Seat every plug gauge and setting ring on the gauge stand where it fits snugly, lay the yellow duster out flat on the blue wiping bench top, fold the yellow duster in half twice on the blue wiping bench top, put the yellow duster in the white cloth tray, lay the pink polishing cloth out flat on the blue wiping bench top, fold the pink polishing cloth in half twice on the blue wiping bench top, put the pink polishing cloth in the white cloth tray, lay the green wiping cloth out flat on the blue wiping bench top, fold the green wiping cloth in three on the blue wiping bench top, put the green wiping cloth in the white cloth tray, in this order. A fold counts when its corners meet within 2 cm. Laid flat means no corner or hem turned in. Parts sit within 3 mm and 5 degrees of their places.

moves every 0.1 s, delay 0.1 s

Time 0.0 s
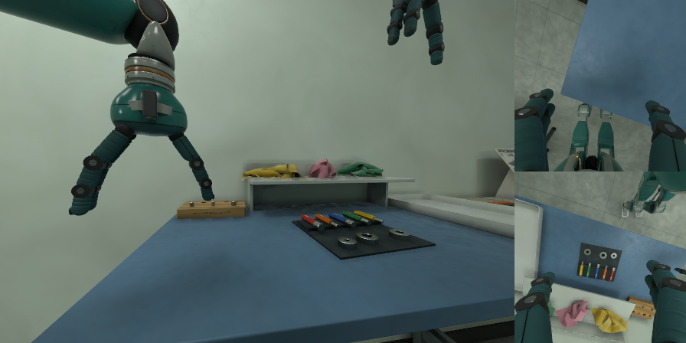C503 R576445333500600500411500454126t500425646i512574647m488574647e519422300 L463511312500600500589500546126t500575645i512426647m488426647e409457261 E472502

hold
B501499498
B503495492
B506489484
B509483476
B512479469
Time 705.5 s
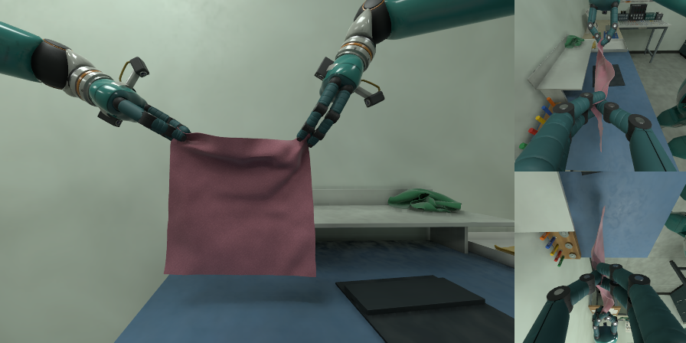C500 R525487328450586506501507400000t500495646i512503647m488504647e602455271 L466487327587550505502507400000t500502645i512499647m488492648e380462258 E500500

hold
hold
hold
hold
hold
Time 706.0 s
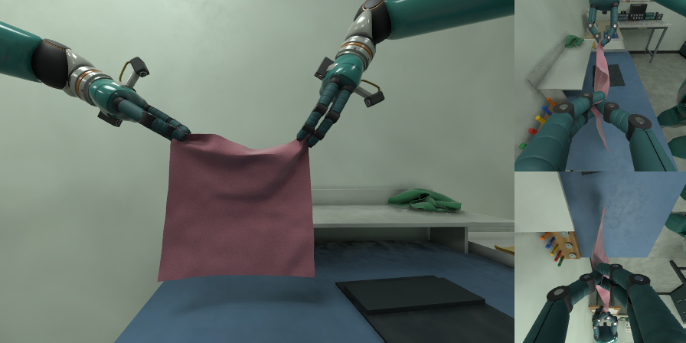C500 R525487328450586506501507400000t500495646i512503647m488504647e602455271 L466487327587550505502507400000t500502645i512499647m488492648e380462258 E500500

hold
hold
hold
hold
hold
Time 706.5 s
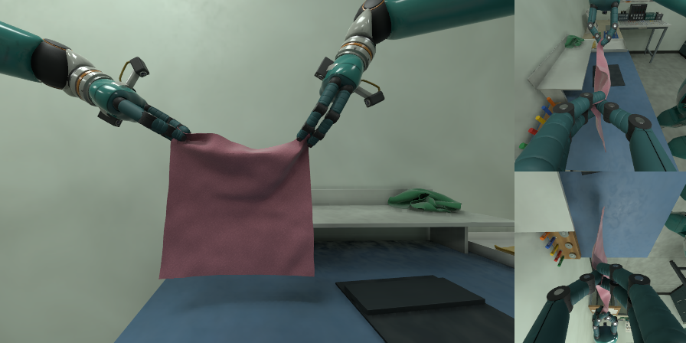C500 R525487328450586506501507400000t500495646i512503647m488504647e602455271 L466487327587550505502507400000t500502645i512499647m488492648e380462258 E500500

hold
R500504501 L499504501
R500509502 L498509502
R500516504 L498516504
R500520504 L498520504
R501523503 L498524503e499516503
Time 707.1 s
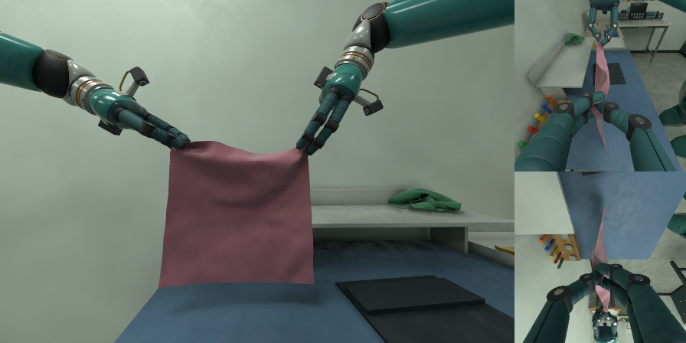C500 R522490331450587505503507400000t500495646i512503647m488504647e601456274 L462490328587550507504507400000t500502645i512499647m488492648e379463257 E500500

R501523501 L498524501e498520502
R501523497501500500500 L498524498501500501500
R501523493501500500500 L499524494e494518497
R501520490 L500521490501500500500
R501520488501500500500 L500519487502500500500e491517491
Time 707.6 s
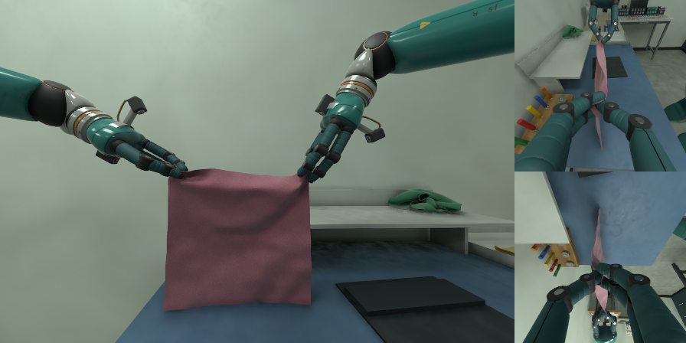C500 R523502329450586506503508400000t500495646i512503647m488504647e604460273 L462502327586550507504508400000t500502645i512499647m488492648e377471257 E500500

R501517486 L500516485
R501517484501500500500 L499518483501501500500e491516489
R501517483501500500500 L500517483
R500516483501500500500 L500517483501500500500e492511488
R500515483 L501514483
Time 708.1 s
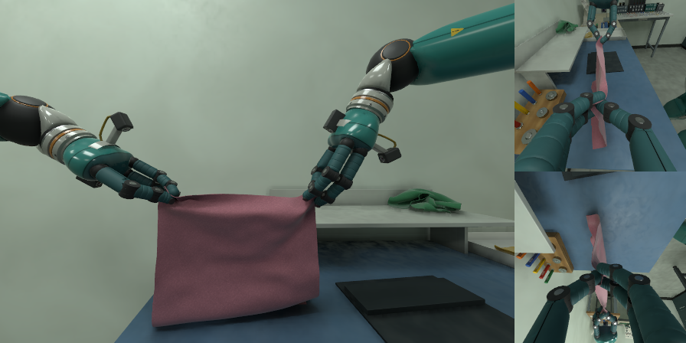C500 R523511321450586507503510401000t500495646i512503647m488504647e610463270 L462511319586550508503510401000t500502645i512499647m488492648e372478251 E500500

R501516483 L501515483e493511488
R501518483500500500500 L501516483
R500517483 L500516483e493510488
R500516484 L500517483501501500500
R499516484e505501495 L500518483e494514488
